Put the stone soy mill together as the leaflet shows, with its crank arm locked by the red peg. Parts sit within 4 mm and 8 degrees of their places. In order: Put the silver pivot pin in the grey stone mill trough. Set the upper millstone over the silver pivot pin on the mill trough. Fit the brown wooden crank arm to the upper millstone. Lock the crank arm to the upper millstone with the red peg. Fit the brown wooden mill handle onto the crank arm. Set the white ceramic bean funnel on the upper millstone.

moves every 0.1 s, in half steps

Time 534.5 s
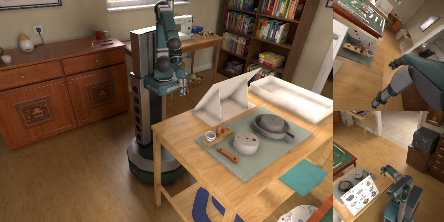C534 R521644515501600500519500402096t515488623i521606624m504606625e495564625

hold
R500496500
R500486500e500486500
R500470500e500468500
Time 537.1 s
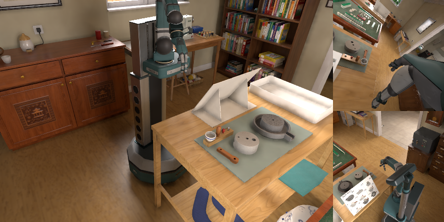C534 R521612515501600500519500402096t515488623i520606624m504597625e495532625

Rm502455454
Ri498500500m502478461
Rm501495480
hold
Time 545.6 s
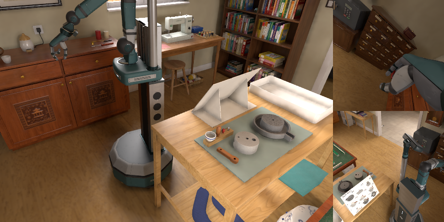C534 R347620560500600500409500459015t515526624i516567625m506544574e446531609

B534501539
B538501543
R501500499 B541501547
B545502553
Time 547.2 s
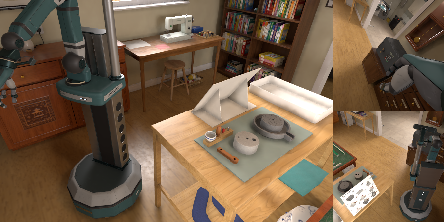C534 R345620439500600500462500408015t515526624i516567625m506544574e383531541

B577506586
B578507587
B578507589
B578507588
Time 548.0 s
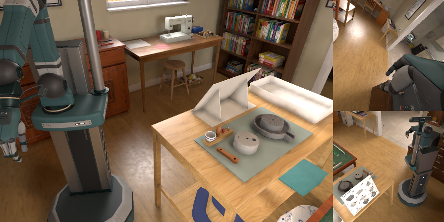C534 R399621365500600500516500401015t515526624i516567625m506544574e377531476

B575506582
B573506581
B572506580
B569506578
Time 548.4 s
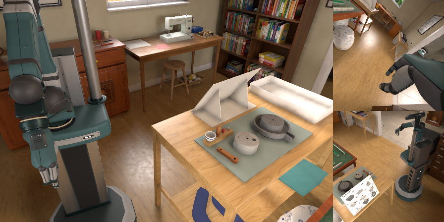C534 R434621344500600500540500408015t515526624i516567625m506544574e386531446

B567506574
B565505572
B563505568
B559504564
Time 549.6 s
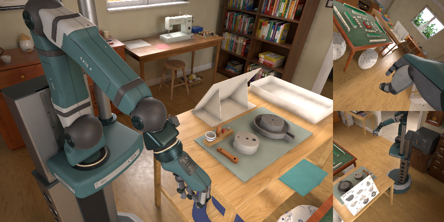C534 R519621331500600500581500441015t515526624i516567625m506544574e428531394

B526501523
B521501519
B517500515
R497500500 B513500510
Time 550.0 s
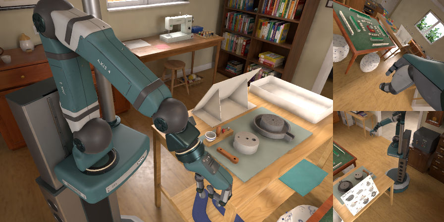C534 R530621332500600500584500445015t515526624i516567625m506544574e436531389

B508500508
hold
R499498501
hold
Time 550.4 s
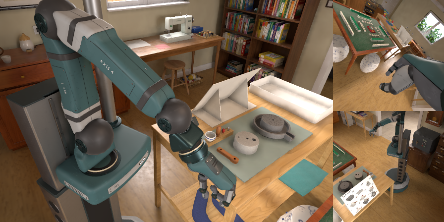C534 R531620332500600500584500446015t515526624i516567625m506544574e438531388

hold
hold
hold
hold
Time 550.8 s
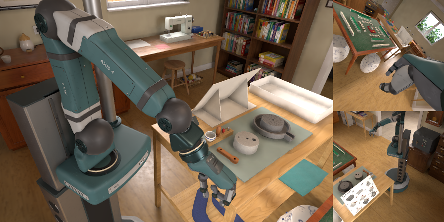C534 R531620332500600500584500446015t515526624i516567625m506544574e438531388

hold
hold
B501500503
B503500510
B506500519
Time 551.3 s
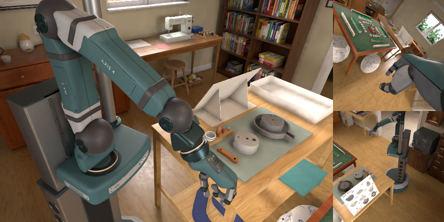C534 R532620333500600500585500447015t515526624i516567625m506544574e438531388

B508500528
R501500501 B511500536
B513500544
B515501551
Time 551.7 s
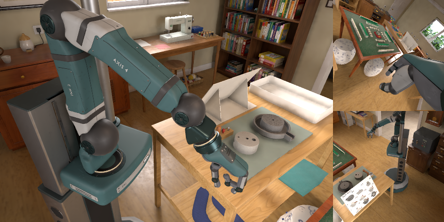C534 R542620342500600500590500457015t515526624i516567625m506544574e442531386

B517501558
B519501564
B520501570
B522501575
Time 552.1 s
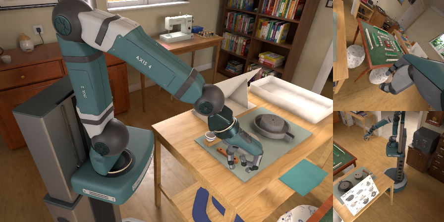C534 R554620357500600500596500472015t515526624i516567625m506544574e450531384

B523502579
R501500501 B524502582
B524502583
B524502583
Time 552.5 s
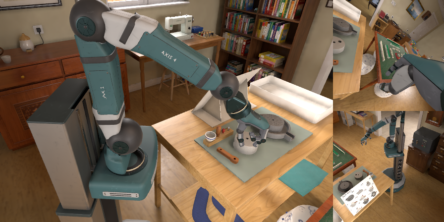C534 R569620385500600500600500498015t515526624i516567625m506544574e460531384

B524502584
B524502583
B523502581
B522502577
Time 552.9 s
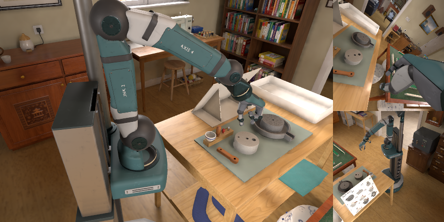C534 R575620414500600500597500522015t515526624i516567625m506544574e470531386

B521502574
B520502569
B518502563
B516502557
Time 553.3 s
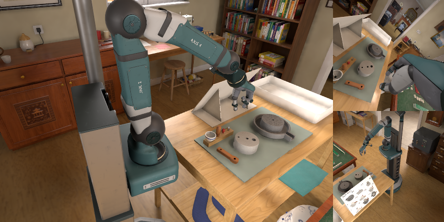C534 R575620439500600500591500542015t515526624i516567625m506544574e478531390

B514501549
B511501542
R500500500 B509501534
B507501527
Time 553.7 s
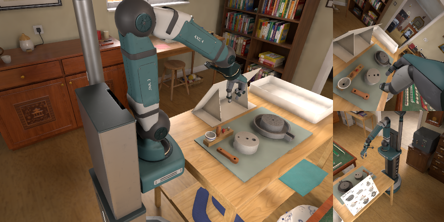C534 R573621452500600500585500552015t515526624i516567625m506544574e482531393

B505501518
R501500499
hold
hold
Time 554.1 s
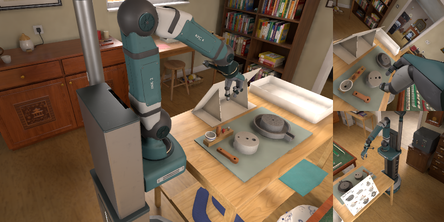C534 R572620456500600500583500555015t515526624i516567625m506544574e483531393

hold
hold
hold
hold
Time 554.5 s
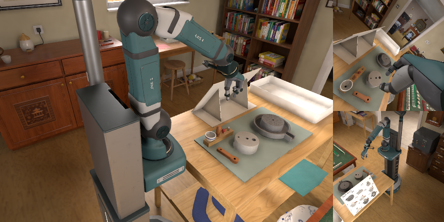C534 R572620457500600500583500555015t515526624i516567625m506544574e483531393

R503512509499494499500t500503500i500499500 B500500500
R508528517496488496500t501509498i501493498m500500498
R514548531494482491500t500504499i500497499m500500499
R518564541492476489500t500509498i500492498m500500498
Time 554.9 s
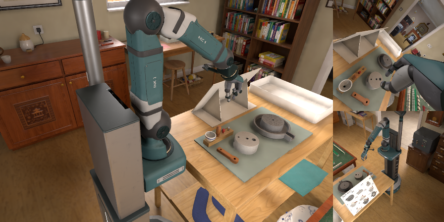C534 R574626460504600497579499562006t516531623i516563624m506544573e488530397

R519576548489470486500t499500500i499502501m500500501
R521582553490468484500t500505499i500496499m500500499
R521586555489468483500t500494502i499505502m500500502
R519588557489468483500
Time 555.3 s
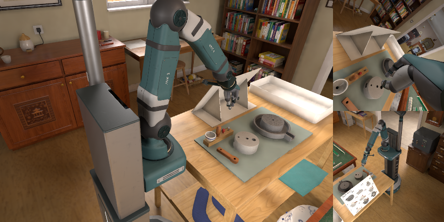C534 R578640469513599492565497576002t515535623i516561624m506543573e504532409

R519590557490468482500t500494501
R519590557490468482500i500501500
R521592555490468482500
R521594555490470482500
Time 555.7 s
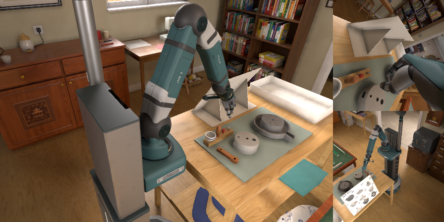C534 R584661481530595488543498590011t515528624i515566626m506543574e521540425

R519592554490472482500
R516584548492474483500
R511566534493482487500
R505546523497488491500
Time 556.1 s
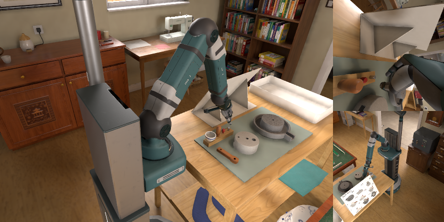C534 R588678490542590488527500596011t515528624i515566625m506543575e532552439

R501524513
hold
hold
hold
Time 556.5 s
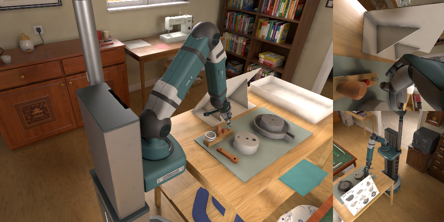C534 R588681492544589489524500597011t515528624i515566625m506543575e534554441

R499516499
R500534497t500504500i500496500
R501542499t500504499i500496499m500500499
R500538500t500503500i500497500m500500499
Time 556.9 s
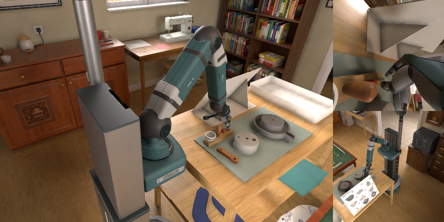C534 R588688492544589489524500597006t515531624i515562625m506543574e536558443

R500524500t500504499i500496499
Rt500500501i500499501m500500501
Rt500503499i501496499m499500500
Rt500502500i501497500m500500501
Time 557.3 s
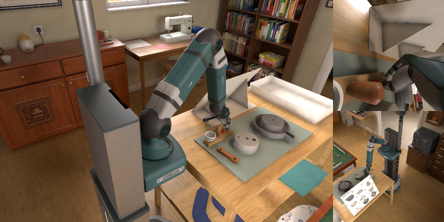C534 R589690492544589489524500597003t515533624i516559625m506543574e538560445

Rt500503500i501495500
Rt500498500i500501500
Rt500503499i500497498m500500499
Rt501509497i501493497m500500497
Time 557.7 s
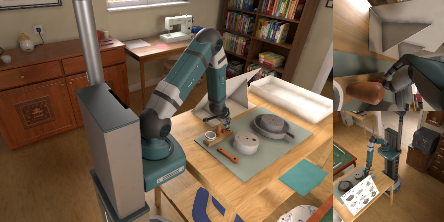C534 R588690492544589489524500597002t515534624i516558624m506543574e538560445

Rt501511497i501490497
Ri501491497m500500497
Rt501510497i502490496m500500497
Rm500500497
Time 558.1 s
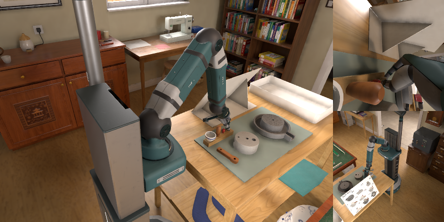C534 R589690492544589489524500597000t516535623i516557624m506544571e538560445

Rt501511497m500500497
Rm500500497
hold
R500494500i501490497m500500497
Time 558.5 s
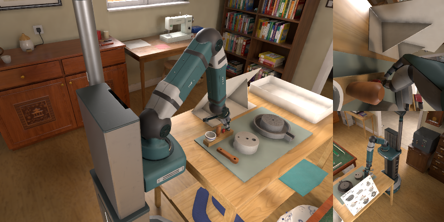C534 R589690492544589489524500597000t515535624i517557624m507544567e538560445

R500482500
R499468499m500500497
R499454499
R510444502
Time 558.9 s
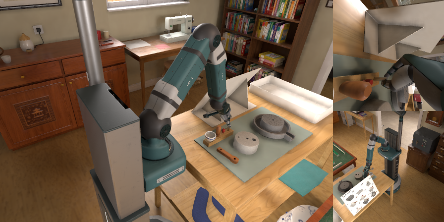C534 R588682492544589489524500597000t515535624i517557625m507544564e535556442

R538446508500504500500m500501499
R568454512500508500500
R589466517499510501500
R599474518500510500500
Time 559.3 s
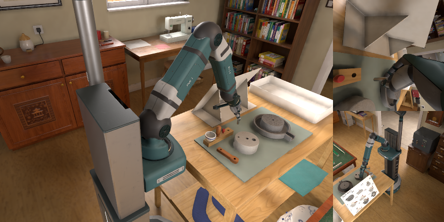C534 R603674495543589486530500595001t515535624i517557625m507545563e535554439

R603480520500510500500
R604484518500510500500
R606486520501508499500
R604490518501508499500
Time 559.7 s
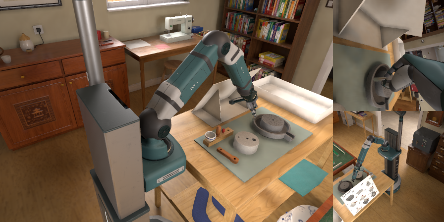C534 R625670499542589483536500593001t515535624i517557625m507545563e543561440

R604492518501508499500
R603496520501508499500
R597498520501506499500
R585504515500504497500
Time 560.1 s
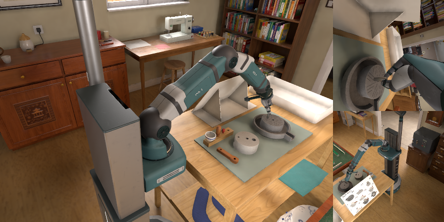C534 R646670503541589481541500591001t515535624i517557625m507545563e553574442

R561508511500504497500
R537510506
R516506504
R504500501
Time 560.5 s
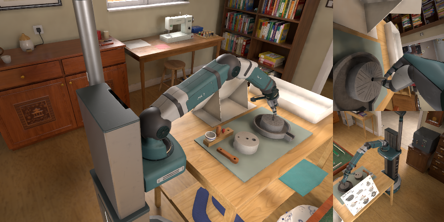C534 R653672504541589481542500591001t515535624i517557625m507545563e557582443

hold
hold
R500500500500500500500
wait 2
R500502500501502501500
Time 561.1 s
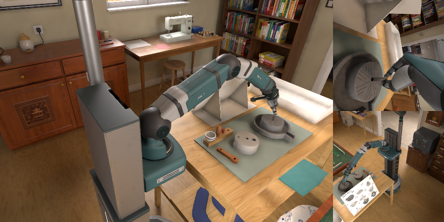C534 R653671504541589481542500591001t515535624i517557625m507545563e557582443

R501506499506506500500
R500510497508508500500
R500510497507506501500
R500510500
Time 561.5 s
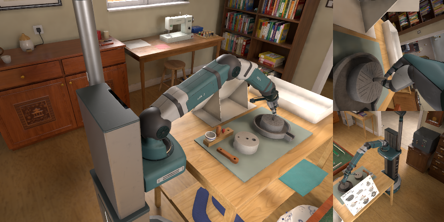C534 R653673504540590483546496588001t515535624i517557625m507545563e557583443

R500512500
R500512500
R500512500500500500500
R500512500
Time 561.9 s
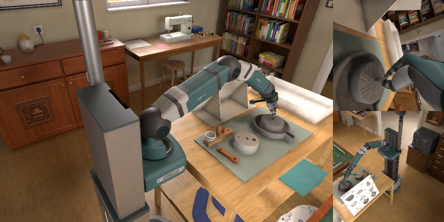C534 R653676504539590483547496588001t515535624i517557625m507545563e558584443

R499512499
R499510499
R500510500
R500512500
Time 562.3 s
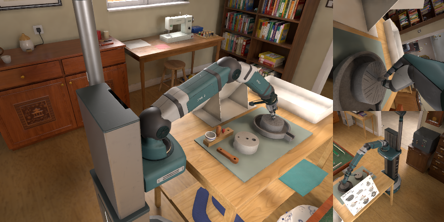C534 R653678504539590483547496588001t515535624i517557625m507545563e558586443

R500508500
hold
hold
Rt501506498i500494498
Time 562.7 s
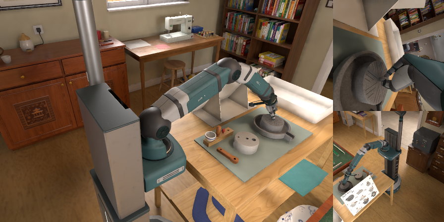C534 R653679504540590483547496588001t515535624i517557625m507545563e558586443

R500496500t500501500i500499500
R500488500t500498500i500502500
R497478497t500499500i500501500
R485470487503506503500t500498500i500502500
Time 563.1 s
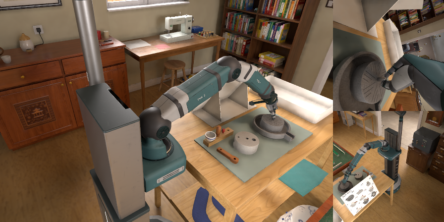C534 R652676503539590483547496588003t515533624i516559625m507545563e558584443

R469468474507510507500t500496500i500504500
R448476456510518513500t500484500i499516500m500499505
R433484443511522517500t500473500i499528500m500499504
R423492435513526519500t500465500i499535500m500498507
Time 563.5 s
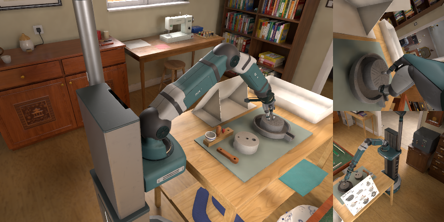C534 R640672494529595486559494581034t515513625i515581626m507544567e553571439

R420500433514528520500t500469499i500530499m500500506
R422506431514528520500i500518498m500500506
R422510431513528519500
R423514433513528519500
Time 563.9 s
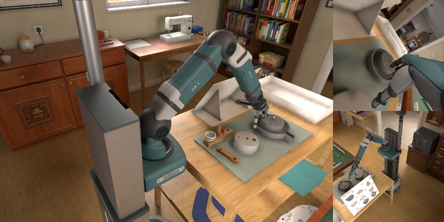C534 R623673480514599492574495567070t515488623i515605624m507543574e546559432

R424518434513530519500
R427524437511528517500
R436528443510524516500
R454530458506518511500
